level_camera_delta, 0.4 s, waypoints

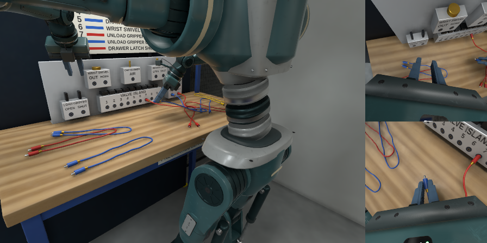R -103 255 887, -56 83 -8, -12 1 99, 11. L -364 116 719, -16 83 53, 96 0 29, 26. Base. Camera 345, 1 38 93, 100 -3 0

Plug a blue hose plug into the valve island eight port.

R500497586501569501489 L500501500 B500500500
